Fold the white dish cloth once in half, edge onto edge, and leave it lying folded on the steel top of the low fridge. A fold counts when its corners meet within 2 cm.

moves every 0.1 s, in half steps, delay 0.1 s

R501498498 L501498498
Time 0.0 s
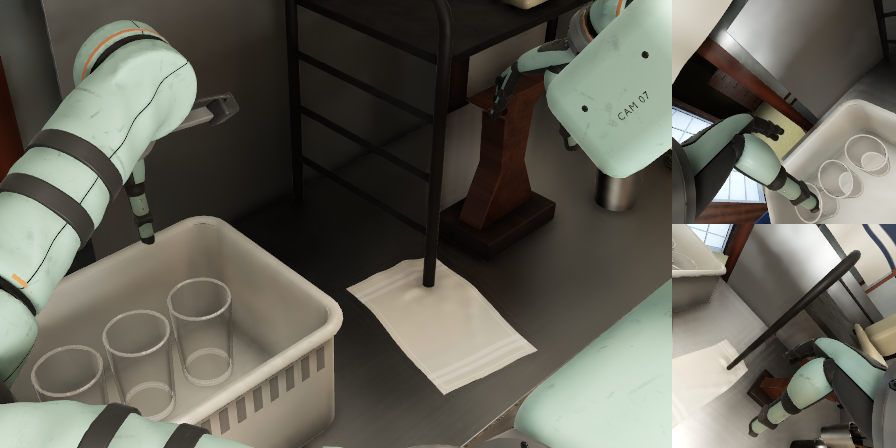C537 R551626464500600500432500573081t513490603i518589604m503590605e639594463 L446624421500600500568500427081t513510603i518411604m503410605e440605336

Le501484496
Le504456485
Le507440480
L501494496e509442482
Le514444485
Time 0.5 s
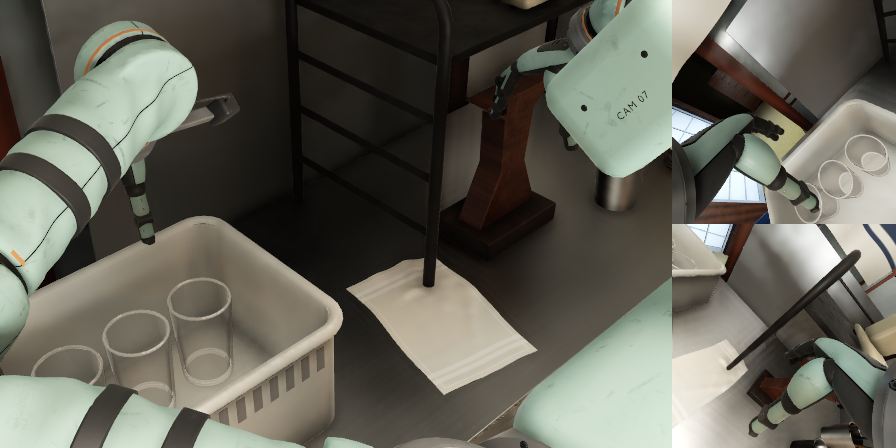C537 R551626464500600500432500573081t513490603i518589604m503590605e640594463 L446624421500600500568500427081t513510603i518411604m503410605e442594332

Le517440488
Le517448491
R500494497 Le518452493
hold
hold
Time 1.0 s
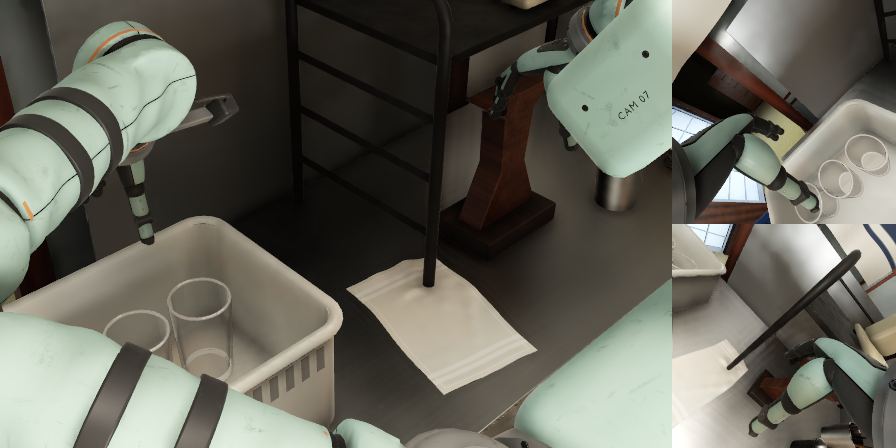C537 R551626464500600500432500573081t513490603i518589604m503590605e639594464 L446624421500600500568500427081t513510603i518411604m503410605e446581330

hold
hold
L520506513t500495501i500505501m500506500
L544514528499502502500t500489501i500511501m500511500
L561526542499504502500i500512501m500512500
L574538551499504502500t500487500i500512500m500512500
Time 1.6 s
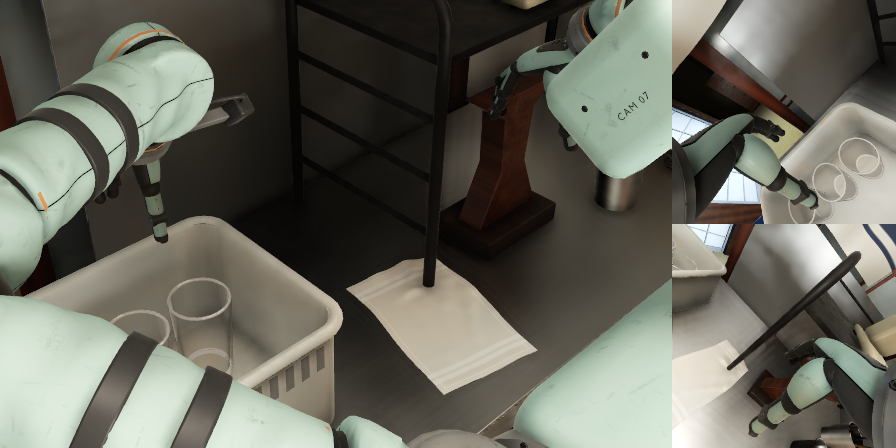C537 R551626464500600500432500573081t513490603i518589604m503590605e639594464 L452627425500600499567500426073t513503605i518419606m503418605e447581338

L577544554499504504500t500489500i500511500m500512500
L577548551499504504500t500498500i500500499m500501500
L576552548499506502500t500490500i500506500m500504500
L576552548499506502500t500498500i500502500e538514579
L574554549499506502500t500496500i500506500m500505500e542518577
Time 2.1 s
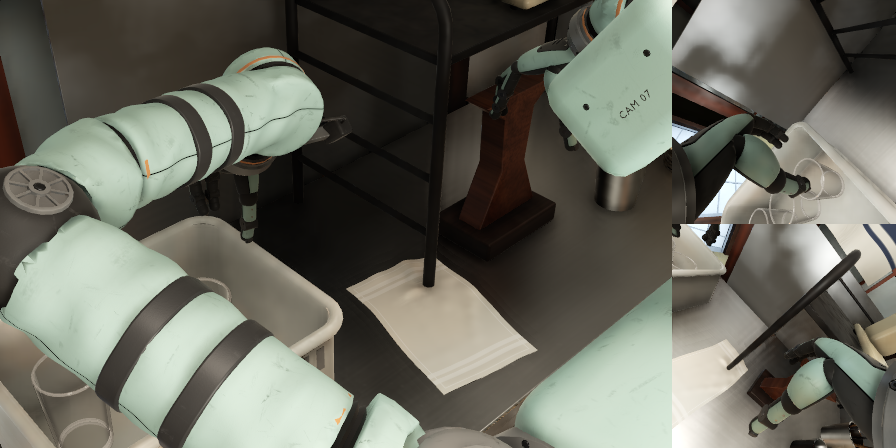C537 R551626464500600500432500573081t513490603i518589604m503590605e639594464 L473641441497600497564500423051t513491605i518429605m504428605e456583361

L572556547499506502500t500499500i500501500m500501500e542530577
L572558545500504503500t501486498i500509499m500504499e547538574
L570560543500504503500t500499500i500501500m500502500
L568564542499506504500t500494500i500505500m500504500
L565566540499508504500t499505500i500497500m500501500
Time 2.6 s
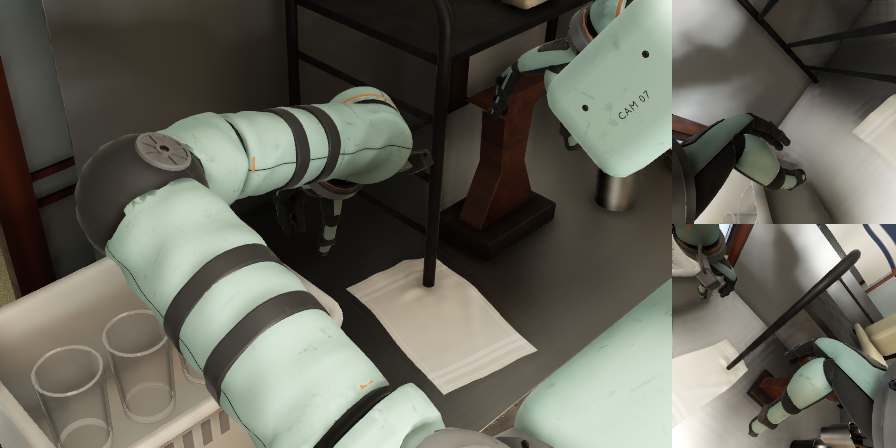C537 R551626464500600500432500573081t513490603i518589604m503590605e639594464 L493658454494600495560500420037t513484604i518436605m504433605e470593381

L564568538499508502500i500498500
L562572534499506502500t500504500
L552566527499506504500
L538558519
L524544511
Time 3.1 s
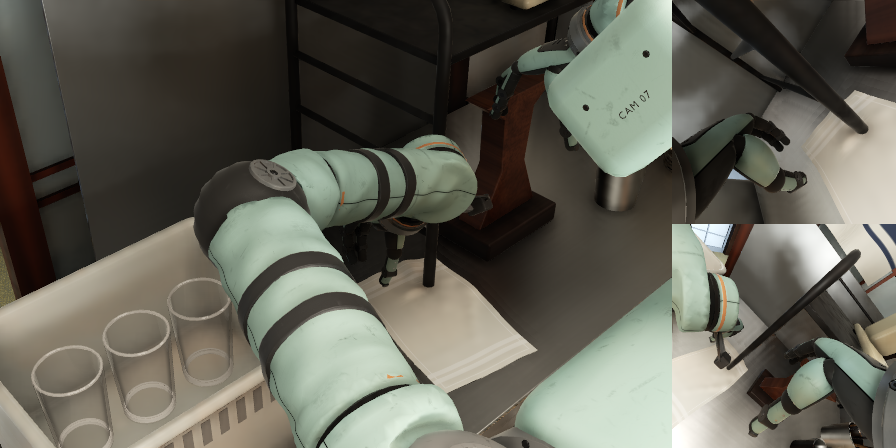C537 R551626464500600500432500573081t513490603i518589604m503590605e639594464 L510678464490599493556500417042t513488604i518434605m504434605e485608392

L515528504
L508512499
L501502498
L500498497500502500500
hold
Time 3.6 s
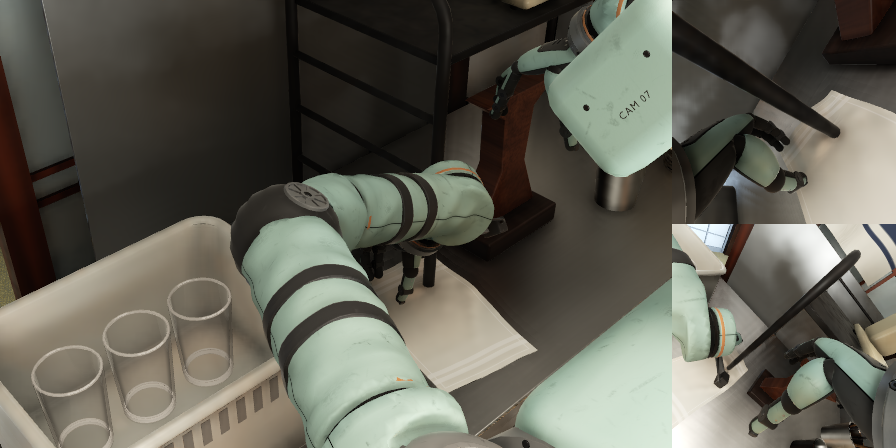C537 R551626464500600500432500573081t513490603i518589604m503590605e639594464 L513684466490599493555500417042t513488604i518434605m504434605e488612393

hold
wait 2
L498494496
L499492494
L499494494
hold
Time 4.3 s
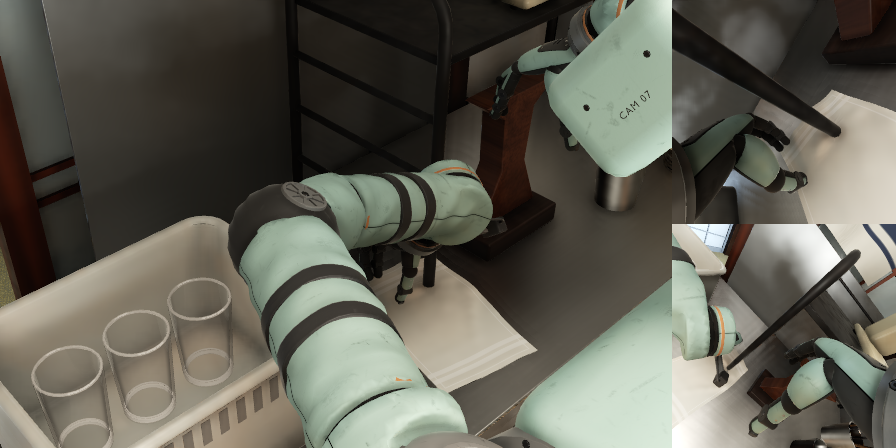C537 R551626464500600500432500573081t513490603i518589604m503590605e639594464 L513683465490599493555500416042t513488604i518434605m504434605e487612393

hold
hold
L501504496
L500512493
L500514493
L499512494
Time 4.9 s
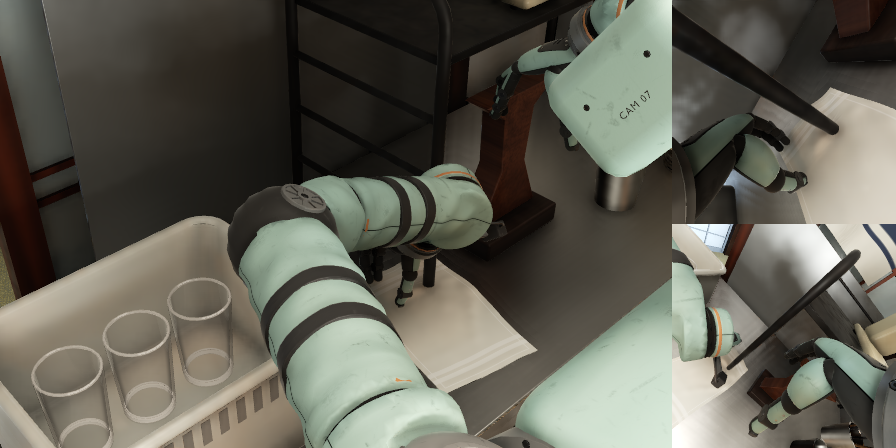C537 R551626464500600500432500573081t513490603i518589604m503590605e639594464 L513685465490599493555500416042t513488604i518434605m504434605e487613393

L499508494
L501504496
L501502498
L500502497
L500502497
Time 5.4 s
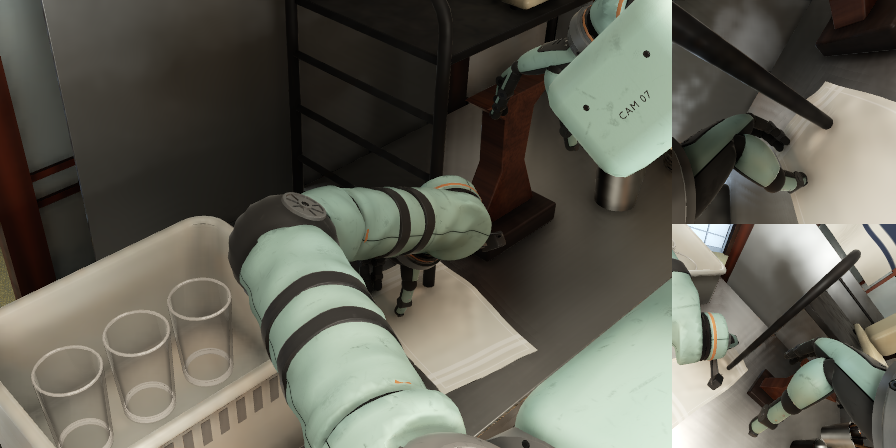C537 R551626464500600500432500573081t513490603i518589604m503590605e639594464 L513688465490599493555500416042t513488604i518434605m504434605e487614393

L500504497
hold
L500502497
hold
hold
L501502496i500498501
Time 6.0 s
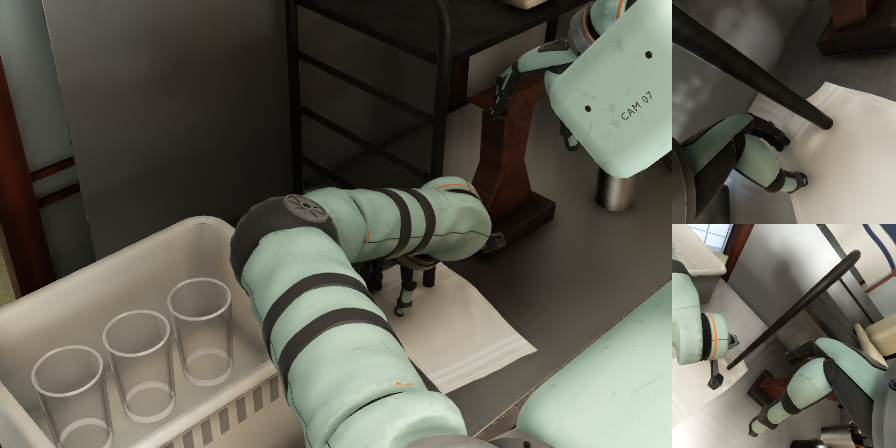C537 R551626464500600500432500573081t513490603i518589604m503590605e639594464 L513688465490599494555500416042t513488604i517434605m504434605e487615393

Lt500499500
Lt500497500i501501500m500501500
Lt500495500i501505500m500504500
Lt500495500
Lt500495500i500505500m500504500
Lt500496500i500505500m500504500
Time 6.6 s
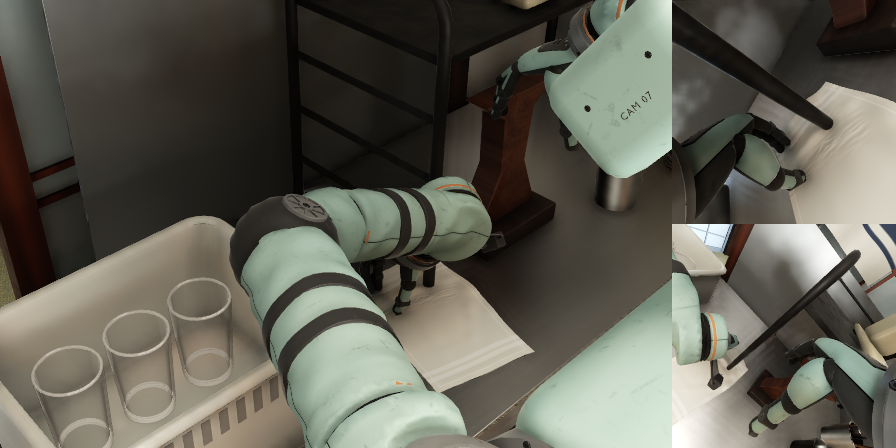C537 R551626464500600500432500573081t513490603i518589604m503590605e639594464 L512688465489599494555501416035t513484604i518436605m504437605e487615393

Lt500496500i500505500m500504500
Lt500496500i500505500m500504500
Lt500496500i500505500m500504500
Lt500496500i500506500m500504500
Lt500496500i500506500m500504500
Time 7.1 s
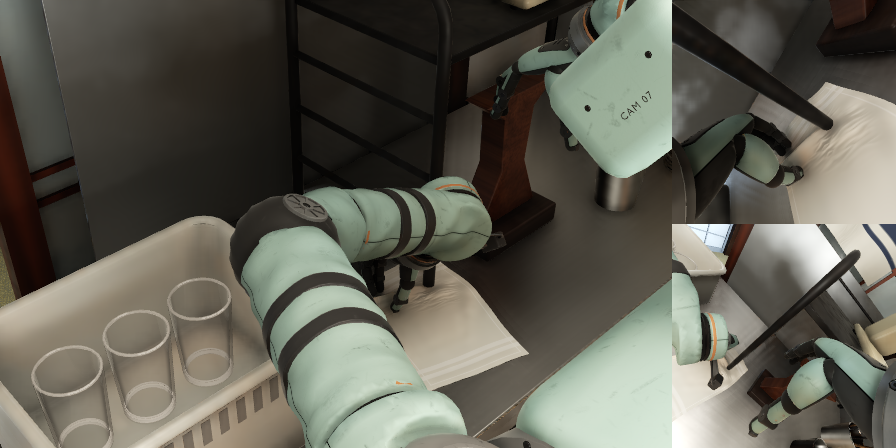C537 R551626464500600500432500573081t513490603i518589604m503590605e639594464 L513688465489599494555501416026t513479605i518439606m504443605e487615393

Lt500496500i500506500m500504500
Lt500496500i500507500m500504501
Lt500496500i500507499m500504500
L501502496t500496500i500507499m500505500
Lt500495500i500507500m500506500
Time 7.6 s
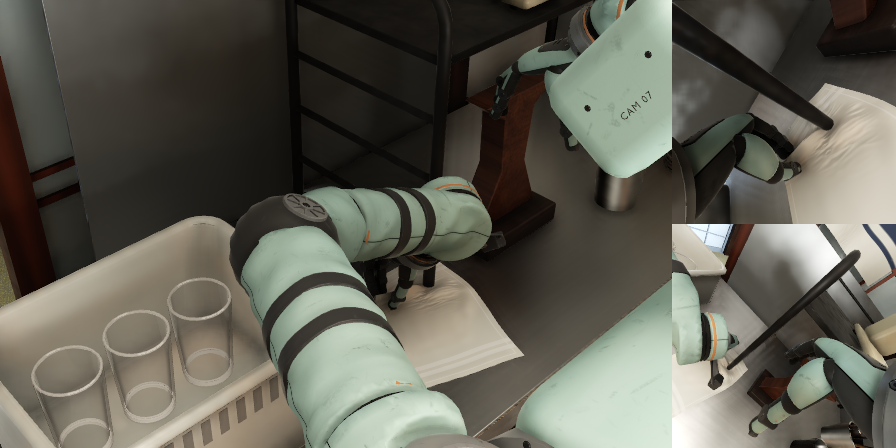C537 R551626464500600500432500573081t513490603i518589604m503590605e639594464 L513688465489599494555501416012t513473605i517448605m504449605e487615393

L501502496t500495500
Lt500495500i500505500m500505500
Lt500495500i500507500m500506500
Lt500495500i500507500m500506500
Lt500495500i500507499m500506500
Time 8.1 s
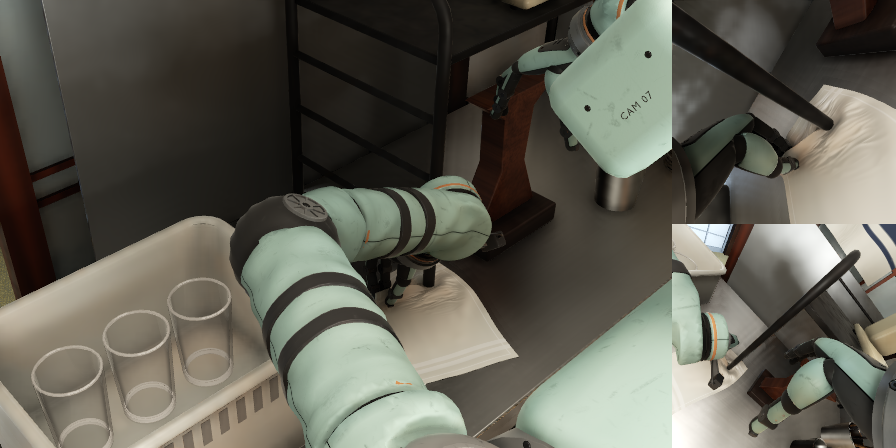C537 R551626464500600500432500573081t513490603i518589604m503590605e639594464 L512688465489599494555501416000t513468605i517454606m504456606e487615393

Lt500493499i500507498m500506499
L501504496t500494498i500505498m500503498
Lt501489496i500508497m500505497
Lt501486495i499509496m500505497
hold
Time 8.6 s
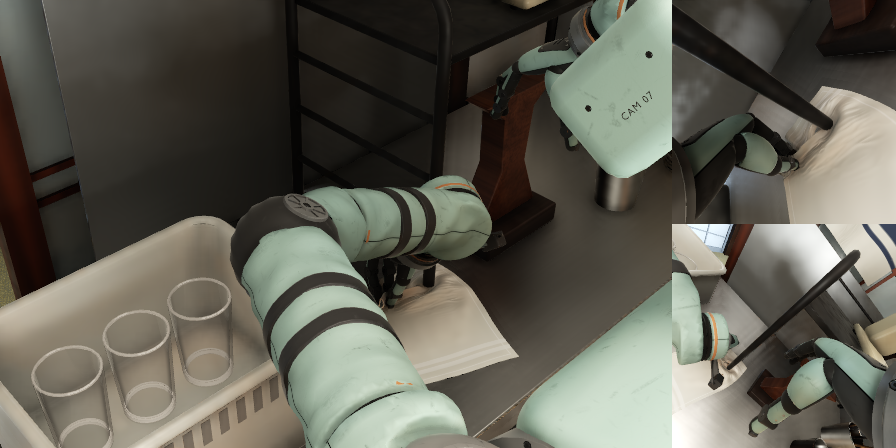C537 R551626464500600500432500573081t513490603i518589604m503590605e639594464 L513688465490599493555500416000t512469606i518458605m503459606e487615393

hold
L499502494
Lt502486496
hold
hold
hold
L500504497
hold
hold
hold
L498502496
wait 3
L500504497
hold
hold
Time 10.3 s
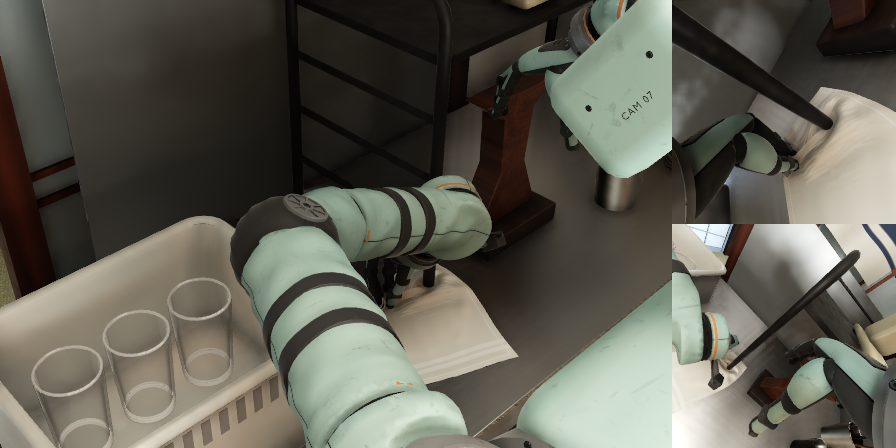C537 R551626464500600500432500573081t513490603i518589604m503590605e639594464 L513688465490599493555500416000t512469606i518458605m503459606e487615393

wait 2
L500498497t503481493i499511495m501506497
Lt504472487i498517492m502509495
L500496497t505466483i497521489m502511494
L499494494
L499494494t505466483
L496494495t504471486i497518491m502508495
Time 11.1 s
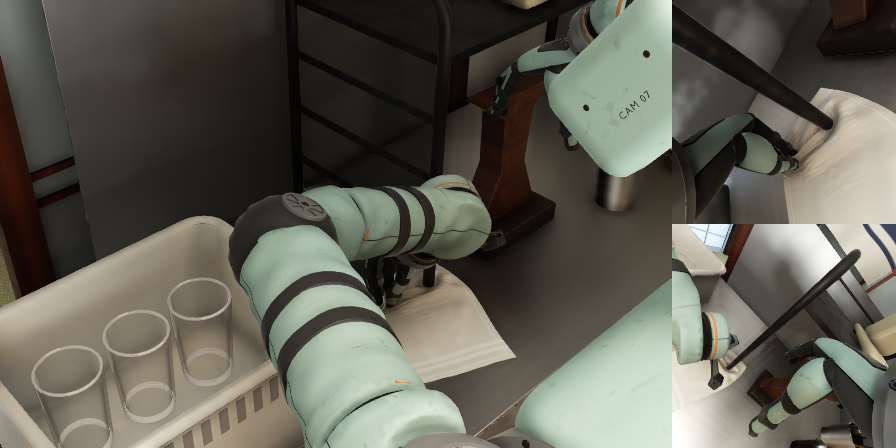C537 R551626464500600500432500573081t513490603i518589604m503590605e639594464 L513687465490599493555500416000t512468605i519458605m502461605e487614393

L492496494t502479492i498513494m502506497
L489496492t502481493i498511495m501505497
L487496490t502479492i498514494m500507497
L486496489t502475490i500517493m500508496
L486496489t501473488i497519492m501507496
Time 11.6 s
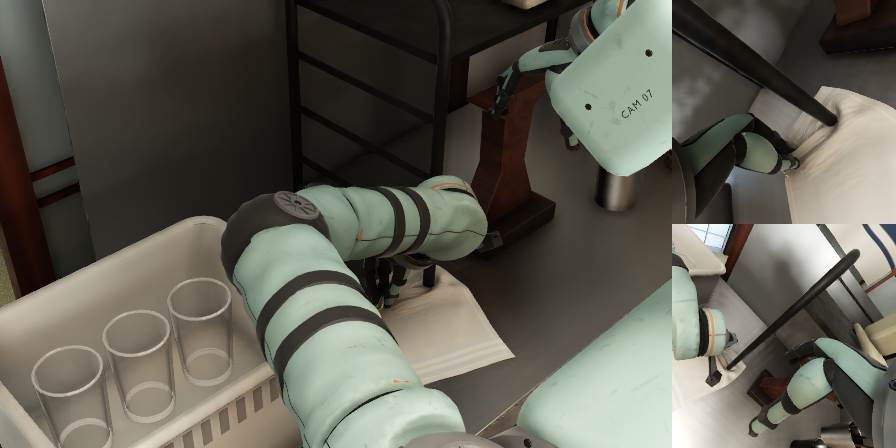C537 R551626464500600500432500573081t513490603i518589604m503590605e639594464 L511687464490599493555500416000t515467606i520456606m503462605e485614392

L486498489t501469486i494520490m502507496
R498496496 L481498488t502467484i496523489m502507496
L480496487t502466483i496524488
L478496489m502507496
L480496490
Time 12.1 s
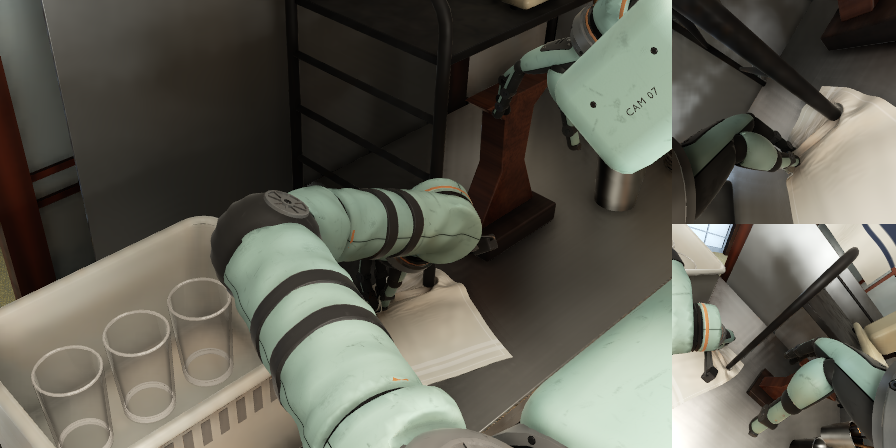C537 R552626464500600500432500573081t513490603i518589604m503590605e639594464 L510687462490599493554500416000t516466606i519455606m503465604e482613391

L498496496500500500500m501506496
hold
Lm500501499
L495498496
R500496497
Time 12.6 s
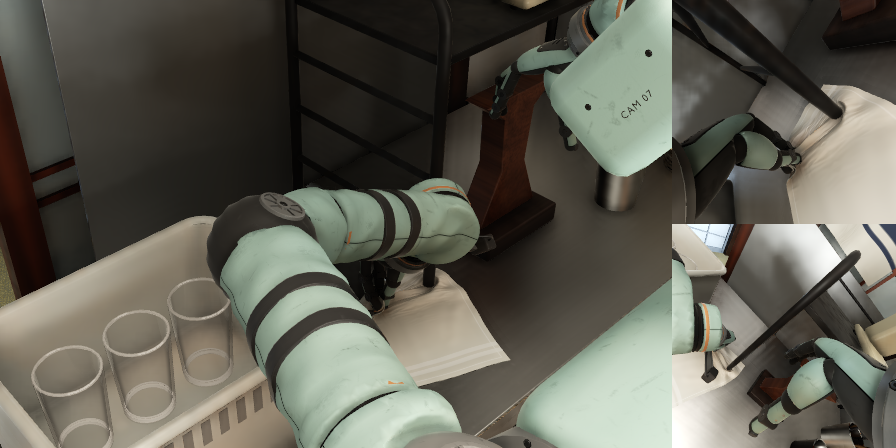C537 R551626464500600500432500573081t513490603i518589604m503590605e639594464 L510687462491599493554500416000t519465606i519455606m504471600e483613391

hold
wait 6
R498496496
hold
Lt499466481i496527486m500501499
L491496496500498503500
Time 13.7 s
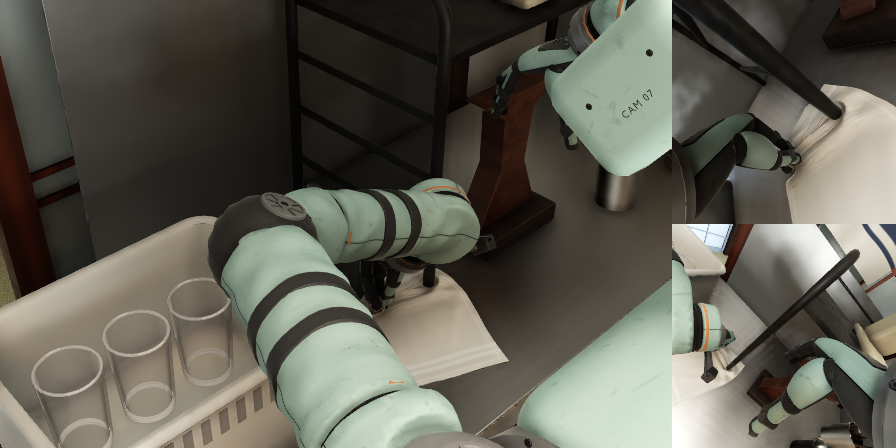C537 R551626464500600500432500573081t513490603i518589604m503590605e639594464 L510687462490599493554500416000t519465605i519455606m504470600e483613391

L489496494
L488496493
L484498491
L484498491
R498496493 L483496489
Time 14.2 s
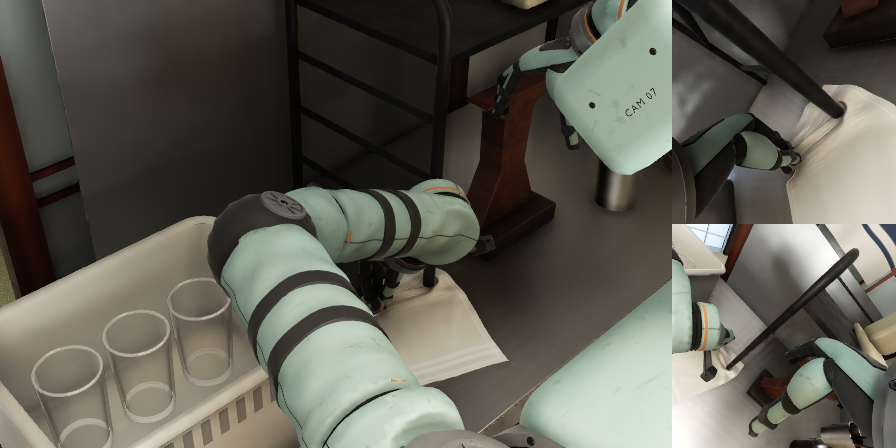C537 R552626464500600500432500573081t513490603i518589604m503590605e638594464 L509687462490599494555500416000t519465605i519454606m504471600e482613391

L481496488
L478496489t498466481
L480496490
L480496490
L478496489
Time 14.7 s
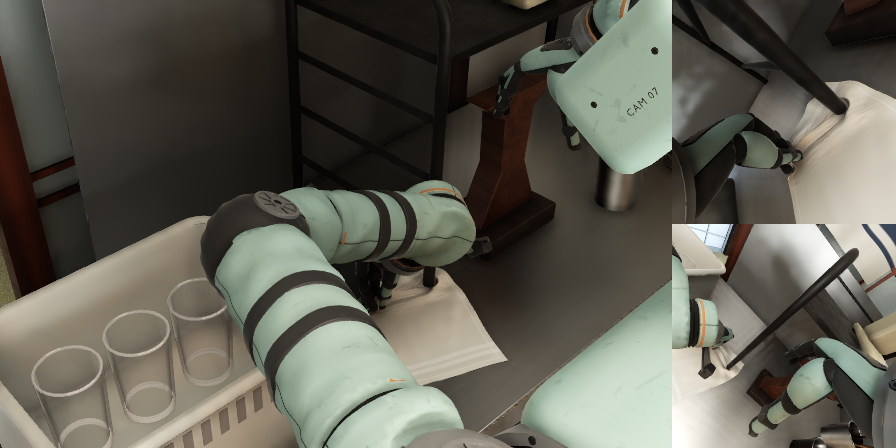C537 R552626464500600500432500573081t513490603i518589604m503590605e639594464 L508687461490599494554500416000t523463605i519454607m504471599e481613390

L477498487
L477498487
L477496487
L482496491500498500500
Lt487477487
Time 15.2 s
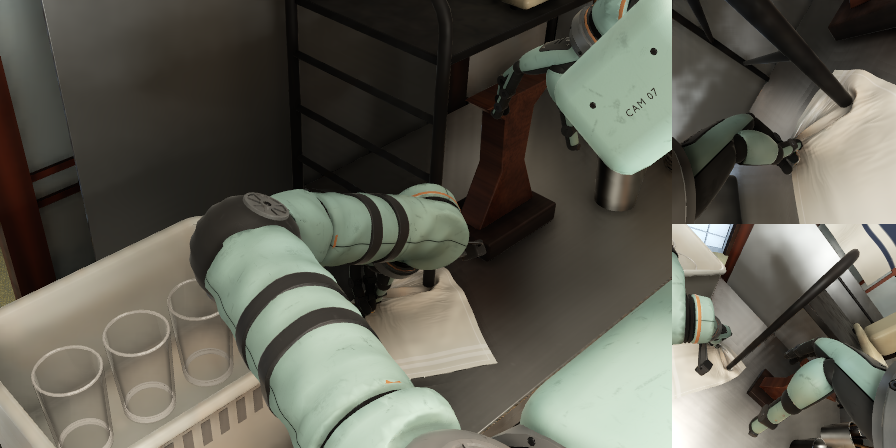C537 R551626464500600500432500573081t513490603i518589604m503590605e638594464 L505687460489599493555500416000t529446597i516471600m504471599e478612389

Lt489487493i498509494
R503498500 L503498500t488488493
hold
Lt483517508i502487506m499487506
Lt483517507
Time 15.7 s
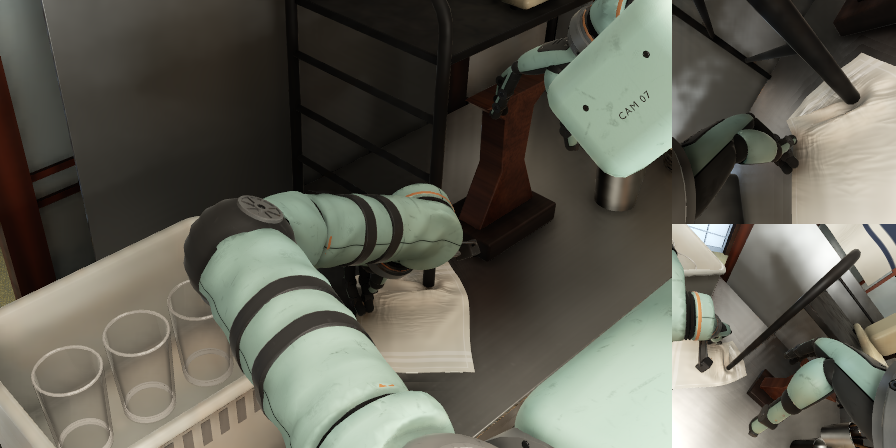C537 R551626464500600500432500573081t513490603i518589604m503590605e639594464 L505687460490599493555500416000t529448598i516471600m504469600e479613389

hold
L498496496t484512503i500491503
Li500491503
R502496497 Lt487507502i500494502m500501499
R502496497 Lt488506503i500495501
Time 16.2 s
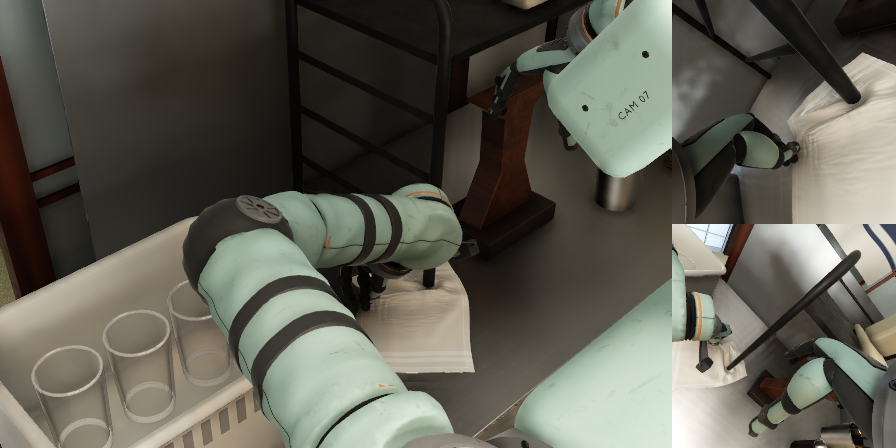C537 R551626464500600500432500573081t513490603i518589604m503590605e639594464 L504687460490599493555500417000t527455600i517465603m503459605e479612389

Lt488506504i499494501
L501488496t492509505i499492501m500499500
L501472496t491516506i499485502m500491501
L511464486501508498500t490524505i499477501m500488500
L530468467501520496500t492521504i499477501m500486500
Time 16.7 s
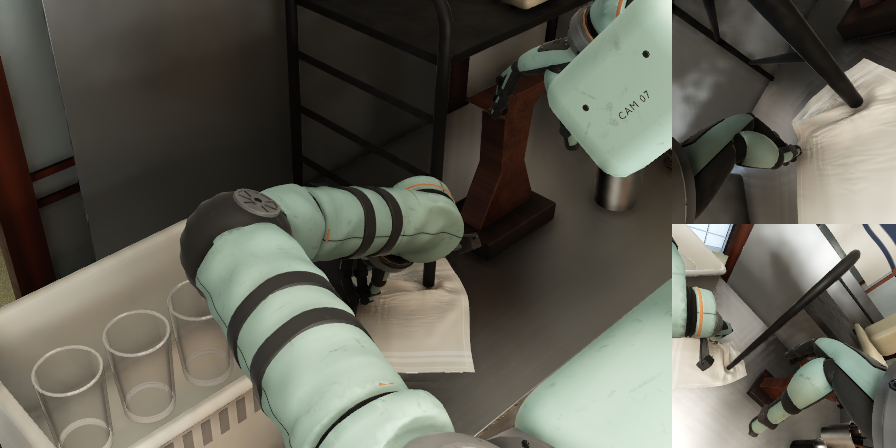C537 R551626464500600500432500573081t513490603i518589604m503590605e639594464 L506683459490599494553500415000t522466605i516455604m503453605e477609388

L542478454502528494500t493518501i500484500m500487500
L543486450503530492500t496509500i501493500
L544492448502530491500t497504499
L547494448502532491500t498501499i501500501
L546496452502530491500e481500485
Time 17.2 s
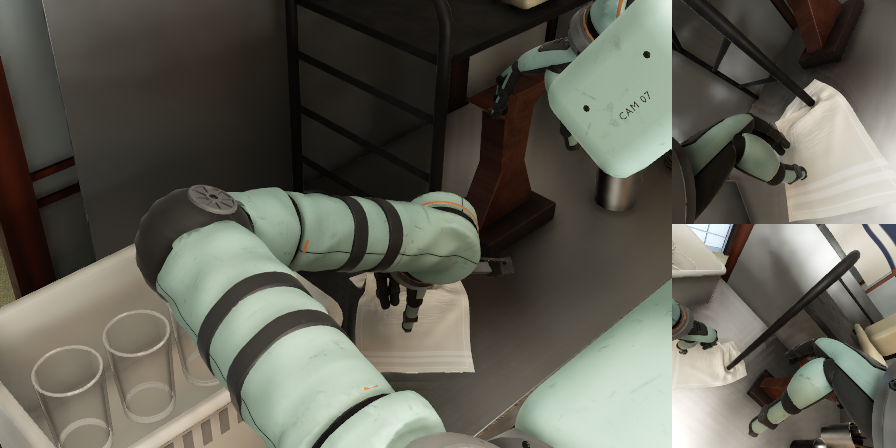C537 R551626464500600500432500573081t513490603i518589604m503590605e639594464 L518679446496600499527500404030t515482606i516439604m503440605e470607383

L540500457502526491500t499500499e486502489
L527508468501520496500i501501500
L513518482501510498500t499499499
L505516494i501501501
L501508496t499499500
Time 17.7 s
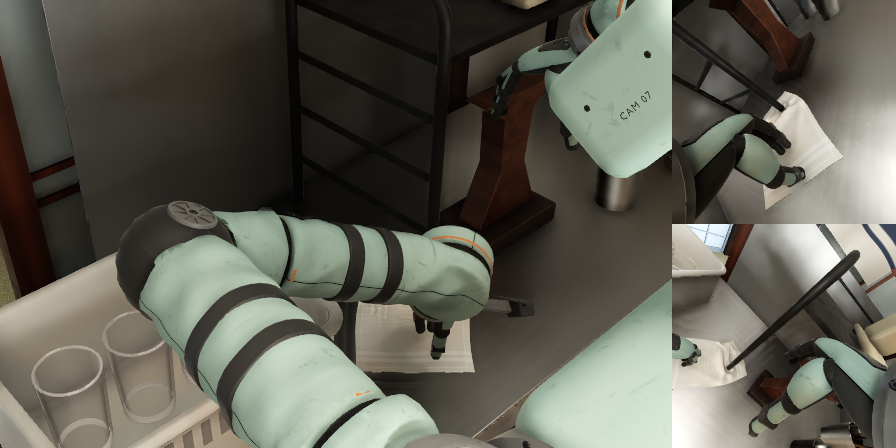C537 R551626464500600500432500573081t513490603i518589604m503590605e639594464 L525682439499600500512500401029t514482605i517440605m503440605e468609382

hold
L500496497
hold
hold
L500498497
L498506496
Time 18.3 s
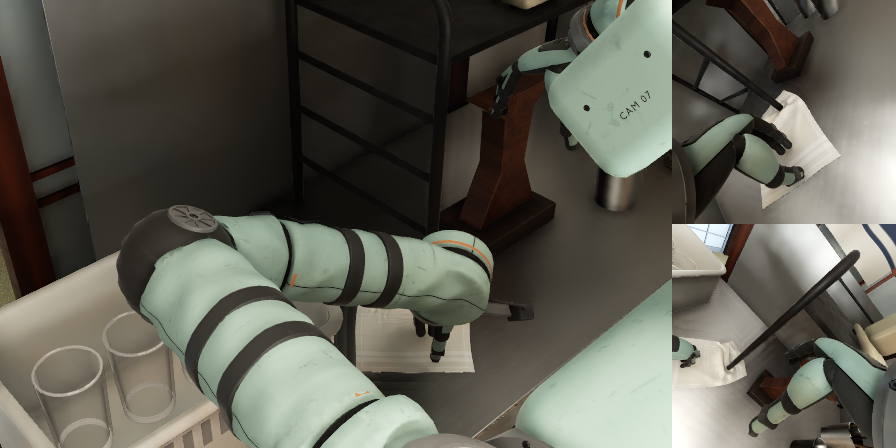C537 R551626464500600500432500573081t513490603i518589604m503590605e639594464 L525683439499600500512500401028t513481605i518441606m503440605e468610382

L495516494
L495516494
L498512496
L501508496
L501504496
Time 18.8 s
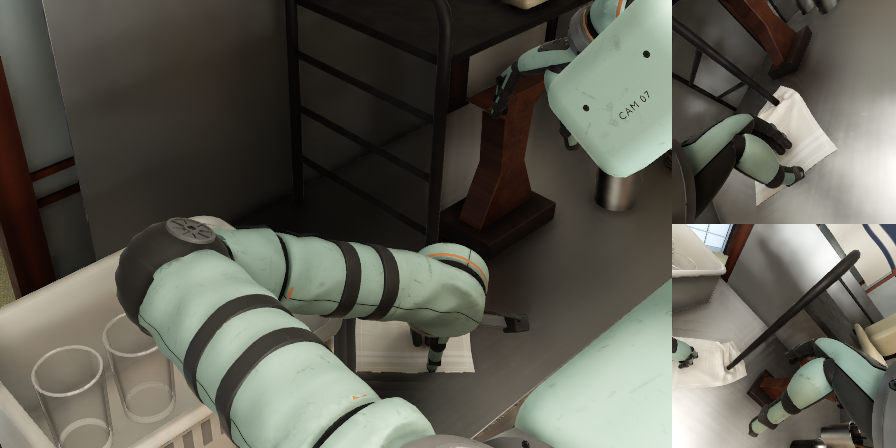C537 R551626464500600500432500573081t513490603i518589604m503590605e639594464 L524687439500600500512500401028t513481605i518441606m503440605e467613381

L500502497
L500502497
L500504497
hold
L500502497i500499500
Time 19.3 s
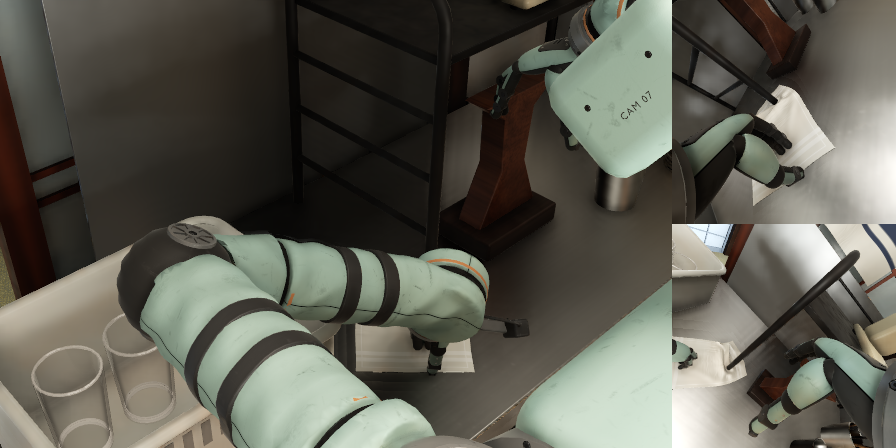C537 R551626464500600500432500573081t513490603i518589604m503590605e639594464 L524688439500600501512501401028t513481605i517441606m503440605e467614381

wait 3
L498502499t500495500i500505500m500504500
L499502502
L499502502t500494500i500505500m500504500
L499502504t500494500i500505500m500504501
L499502504t500494500i500505500m500504501
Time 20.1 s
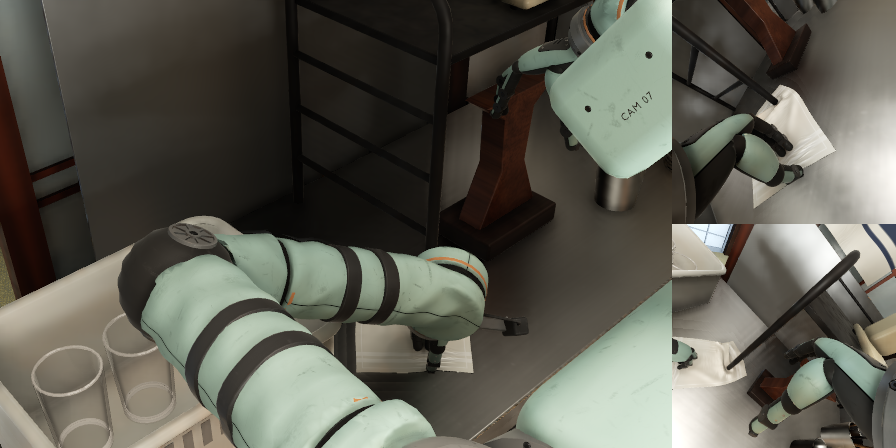C537 R551626464500600500432500573081t513490603i518589604m503590605e639594464 L524688439500600500512500401021t513478605i517445605m503444605e467614382

L499502504t500493499i500505500m500505500
L499504504t500492499i500506500m500506500
L499504504t500493499i500506500m500506500
L500502503i500505500m500505500
L499502502t500495500i500505500m500505500
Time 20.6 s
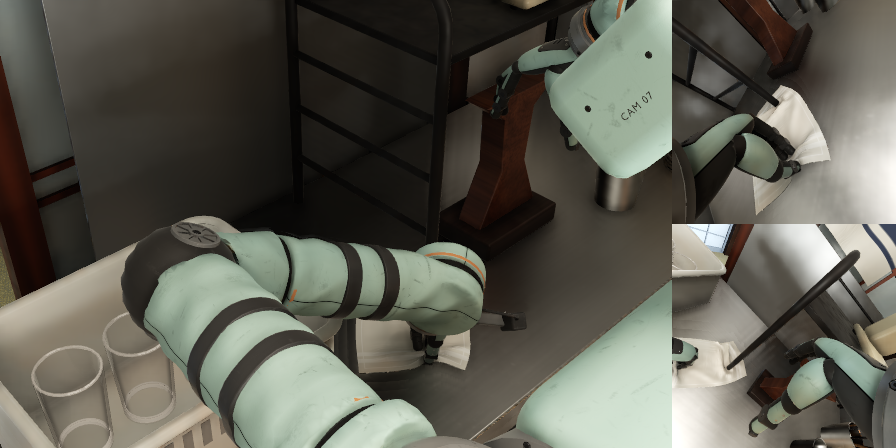C537 R551626464500600500432500573081t513490603i518589604m503590605e639594464 L524688441500600500512500401005t513470604i517454605m503452605e468614382

L500502500t500496500i500505499m500505500
Lt500495500i500505499m500505500
L500504497t500498499i500506498m500506499
Li500501499m500506499
Lt500492498i500504499m500502499
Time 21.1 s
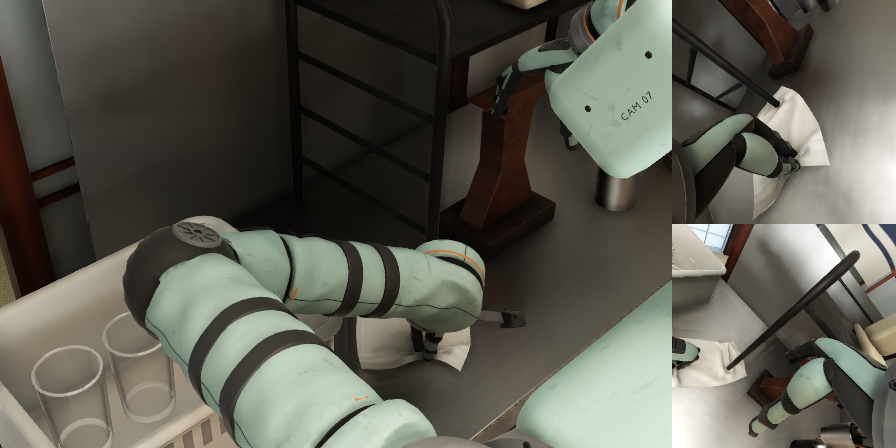C537 R551626464500600500432500573081t513490603i518589604m503590605e639594464 L524688442500600501512501401000t513471605i518458606m503458606e468614382

Lt501487496i499506497m500502498
Li499507498
Lt501487496
hold
hold
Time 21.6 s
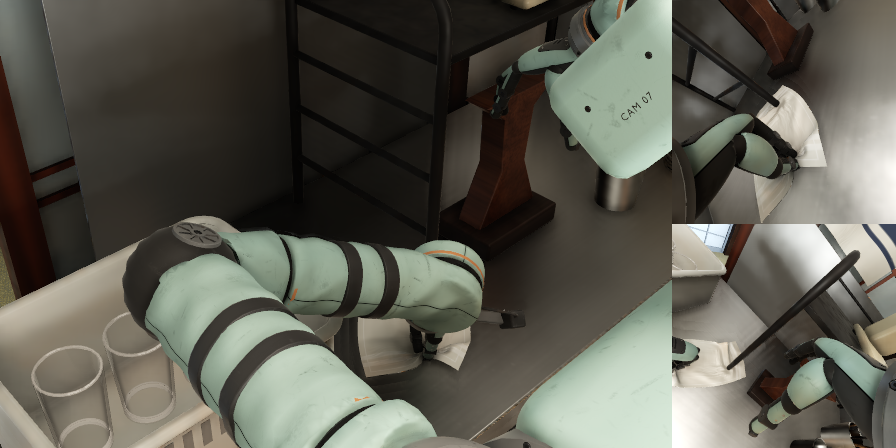C537 R551626464500600500432500573081t513490603i518589604m503590605e639594464 L523688442500600500512500401000t513469605i517458605m503458605e468614382

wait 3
L500498497t502483494i499509496m501504498
Lt502478491i499513494m501506497
L502498497500500500500
L506496495500498500500
L509496492500494500500
L512498491500494500500
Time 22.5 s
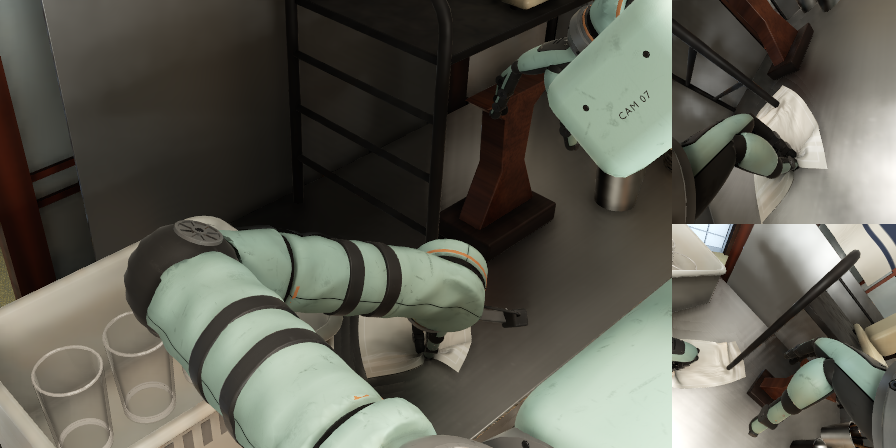C537 R551626464500600500432500573081t513490603i518589604m503590605e639594464 L525688441500600500514500401000t512468605i516457606m503459605e469614383

L510498493500494500500
L509498492500494500500
L510498490500496500500
L512498491500496500500
L509498492500496500500
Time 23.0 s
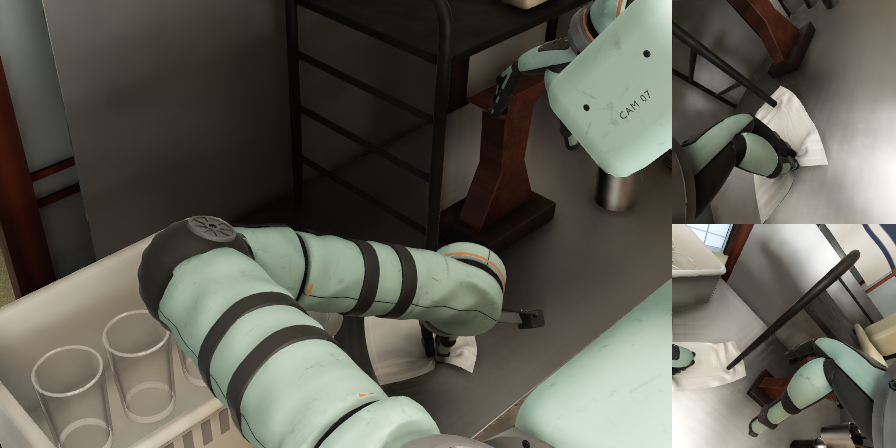C537 R551626464500600500432500573081t513490603i518589604m503590605e639594464 L527688440500600500519500402000t512468605i516457606m503459605e471614384

L507498490500496500500
L508498489500496500500
L510498487500496500500
L508498486
L507498485500498500500
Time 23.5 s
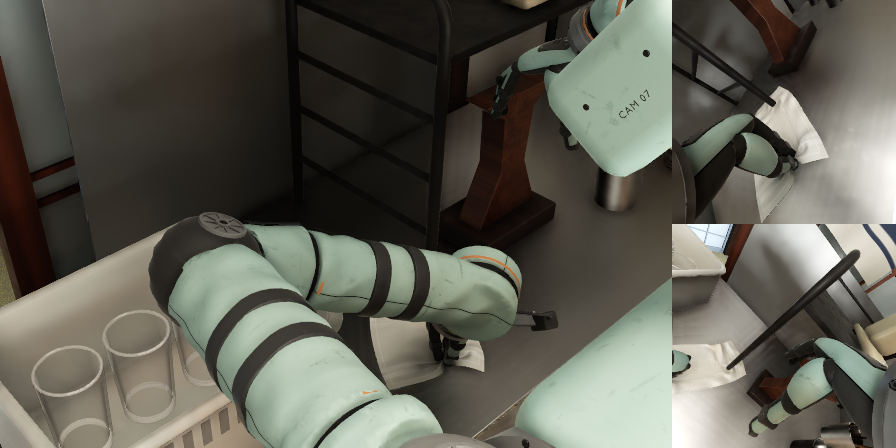C537 R551626464500600500432500573081t513490603i518589604m503590605e639594464 L529688438500600500523500403000t512467604i516455606m503459605e472614385

L502498484
L502498484
L502498484
L501498486t503484493
L500498487
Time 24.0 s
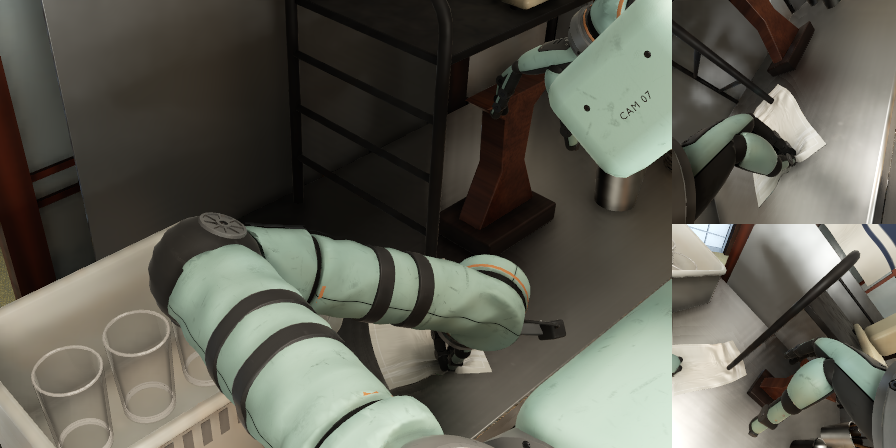C537 R551626464500600500432500573081t513490603i518589604m503590605e639594464 L530688435500600500524500403000t512462603i517454607m504462604e472614385

L501498488
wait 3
L500498497
hold
L500498497
hold
hold
L501490498t502488495i500513495m500501499
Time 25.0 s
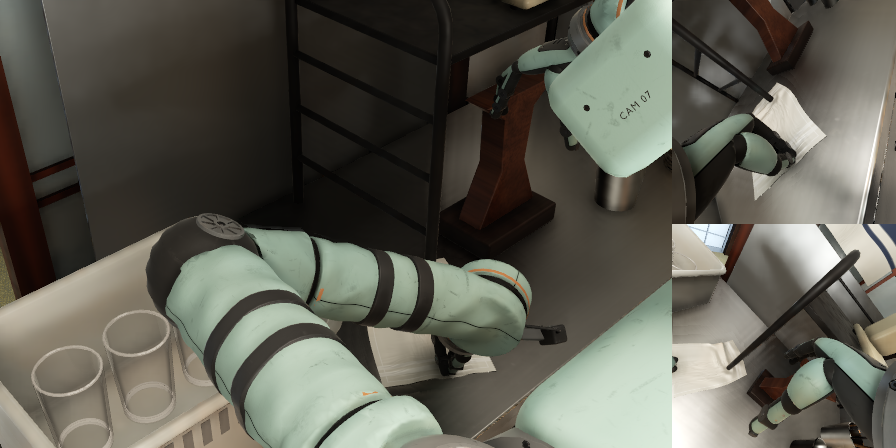C537 R551626464500600500432500573081t513490603i518589604m503590605e639594464 L530688433500600500523500403000t512461603i517456606m504461604e472614385

L501480498t501500499i501501499m500493501
L500476497t500514502i501490500m500487502
L500478497t500520502i500483501m500484502
L506484502i500485499m500488500
L511492506m500490500
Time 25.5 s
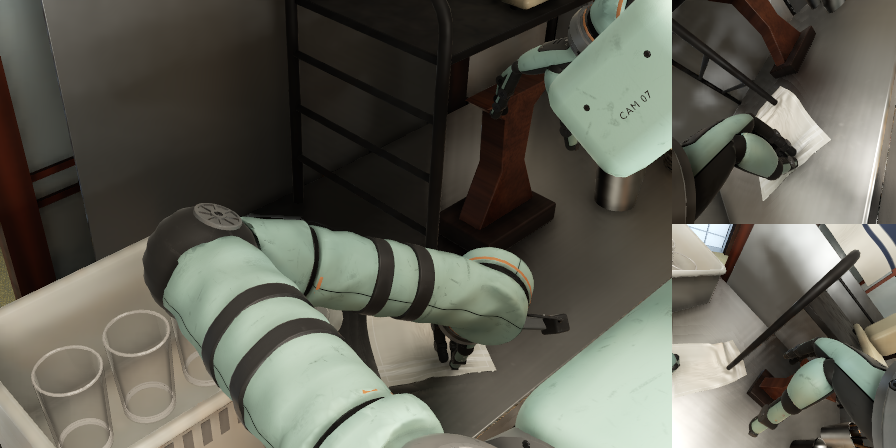C537 R551626464500600500432500573081t513490603i518589604m503590605e639594464 L530684433500600500523500403008t513471604i518450606m504451605e472611385

L513496510t500504500
L514496511
L512496507501500498500
L508498503m500499500
hold
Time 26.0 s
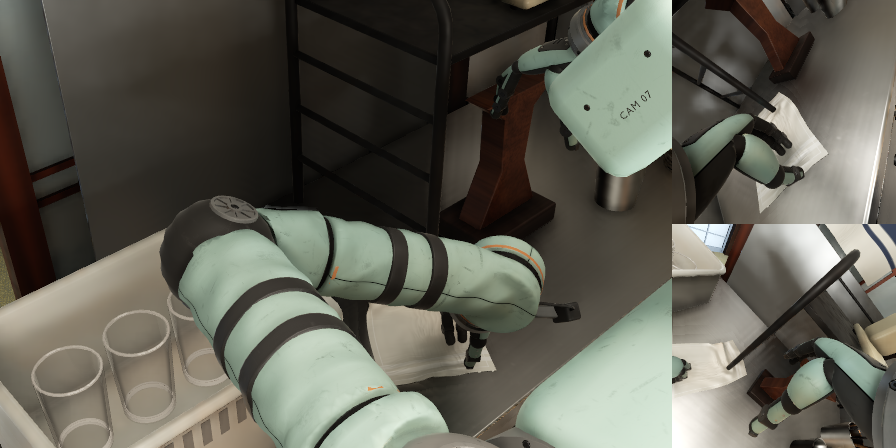C537 R551626464500600500432500573081t513490603i518589604m503590605e639594464 L534683437500600500524500403028t513481605i518441605m503441605e475611387

hold
hold
L501502498
L500510500
L498516499
L498516499
